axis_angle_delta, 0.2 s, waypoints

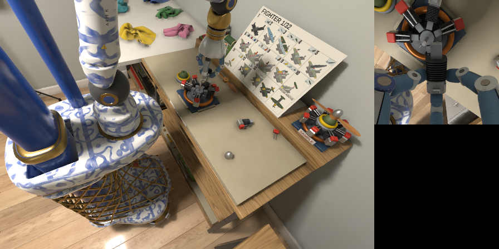R 406 -5 1031, 1 0 -100, 19 -98 0, 26, tips 0 -22 146, 18 11 146, -17 10 145. Base. Camera 36 -443 1451, 36 49 -80, 88 -47 10

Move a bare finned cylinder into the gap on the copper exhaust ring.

position: -2.0 1.6 0.7; rotation: 0.01 0.02 -1.00 18.2; gripper: 1.1; thumb: 0.0 1.9 -1.0; index: -2.5 -1.7 -1.6; middle: 2.1 -1.1 -1.3
base: 0.0 0.0 0.0
